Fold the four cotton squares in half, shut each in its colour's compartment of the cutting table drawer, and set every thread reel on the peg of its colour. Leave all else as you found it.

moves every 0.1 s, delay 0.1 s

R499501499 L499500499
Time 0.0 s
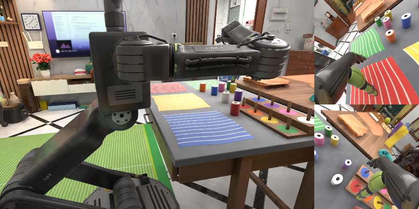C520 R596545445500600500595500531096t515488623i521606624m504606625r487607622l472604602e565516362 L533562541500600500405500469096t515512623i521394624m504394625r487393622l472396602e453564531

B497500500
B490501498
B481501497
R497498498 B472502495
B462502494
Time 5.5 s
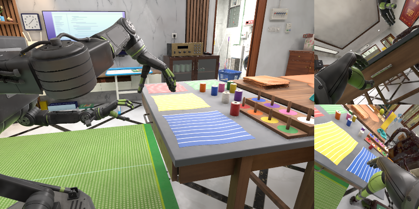C520 R497545408500600500598500520096t515488623i521606624m504606625r487607622l472604602e457516330 L465593464593536506464593498047t515484625i521422625m504423625r488423622l472421609e337592463

L523514483501501487500t500496500i500504500
L520512486501501490500t500495500i500504500m500503500r500503500l500504500
L515510489500501492500t500495499l500502500
L510508492500501494500t501484497i500509499m500505499
L505505495t500499500i500501500m500501500
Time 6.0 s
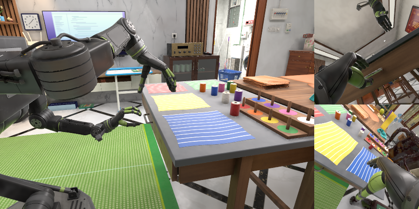C520 R498545408500600500598500520096t515488623i521606624m504606625r487607622l472604602e457516330 L475597456598518504482598499033t516477624i521429625m504428625r488427622l473425609e352595461

Li500499500
L500502500t499507501
hold
hold
L502500501
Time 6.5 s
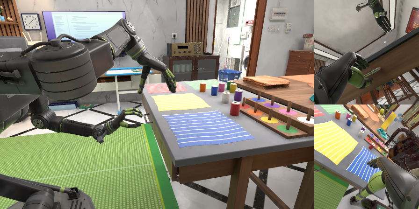C520 R498545408500600500598500520096t515488623i521606624m504606625r487607622l472604602e457516330 L476597456598517504483598499035t515479624i521428625m504428625r488427622l473425609e352595461

L505502502
L509501502
L512503503
L514503503
L513502502
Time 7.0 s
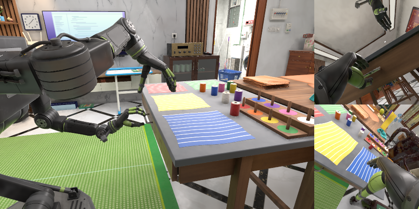C520 R498545408500600500598500520096t515488623i521606624m504606625r487607622l472604602e457516330 L481597458598517504483598499036t515479624i521428625m504428625r488427622l473425609e358595462

L510503501
L507501501
L503500501
L501501500
L500501500
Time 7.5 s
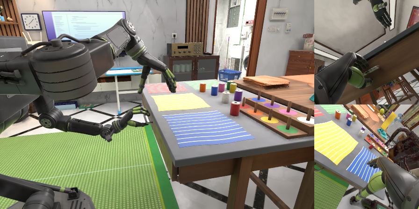C520 R498546408500600500598500520096t515488623i521606624m504606625r487607622l472604602e457516330 L485598458598517504483598499036t515479624i521428625m504428625r488427622l473425609e362595462

hold
Lt500495500i500505500m500505500r500505500l500505500
hold
Lt500495500i500505500m500505500r500505500l500505500
Lt500496500i500505500m500505500r500505500l500505500
Lt500496500
Lt500499500i500501500m499500500l500503500
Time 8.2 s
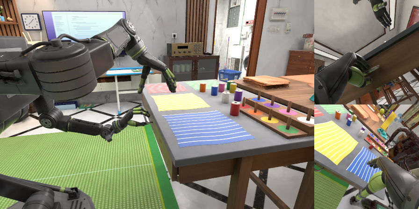C520 R498546408500600500598500520096t515488623i521606624m504606625r487607622l472604602e457516330 L485597458598517504483598499023t515473624i521435625m504435625r488434622l472432609e362595462

Lt501492498i500505499m500502499
Lt500498500i500501500m500501500l500501500
Lt500492498i500505499m500503499r500506500l500506500
Lt499500501i500503500m500503500r500505500l500504500
Lt499498501i500504500m500504500r500505500l500505500
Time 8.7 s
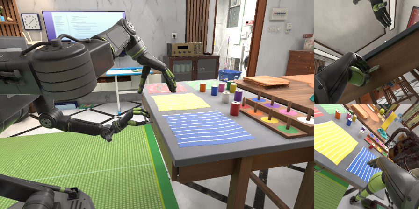C520 R498546408500600500598500520096t515488623i521606624m504606625r487607622l472604602e457516330 L485598458598518504483598499013t515466623i521439625m504438625r488438622l472437609e362595462

Lt500505502i500503501r500505500l500505500
Lt500504500i500504500m500504500r500505500
Li500505500m500504500r500505500l500505500
Li500506500m500504501r500505500l500505500
Li500505500m500504500r500504500
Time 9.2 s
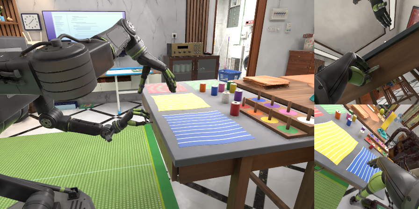C520 R498546408500600500598500520096t515488623i521606624m504606625r487607622l472604602e457516330 L485597458598517504483598499011t515470624i521445625m504443625r488446622l472443609e362595462

Lm500505500
Lt501492499i500505498m500502499
Lt502476492i499513494m500505497r500504500l501504500
Lt505462483i498520490m501508495
Lt505463480i498521488m501509495
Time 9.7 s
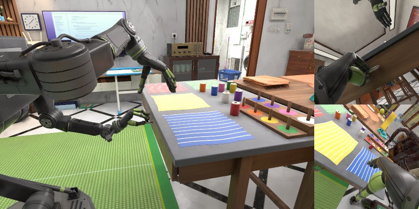C520 R498546408500600500598500520096t515488623i521606624m504606625r487607622l472604602e457516330 L485598458598518504482598499000t516463623i521451625m504449624r488451622l472448609e362595462

Li497523488m501507497l501504499
Li497525487m500506498l502505498
Lt504468482m500506498
L496498499500500499500t504467481i497526486
Lm500505497
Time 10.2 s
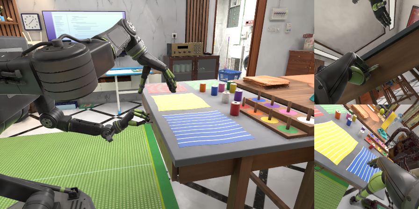C520 R498546408500600500598500520096t515488623i521606624m504606625r487607622l472604602e457516329 L486598458598518504482598499000t516461622i521451625m505455622r488453622l472449610e362595462

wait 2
L495499498t505464480i497524487m500505497l501503499
L492499498
L488499497
L484499496
L480499495
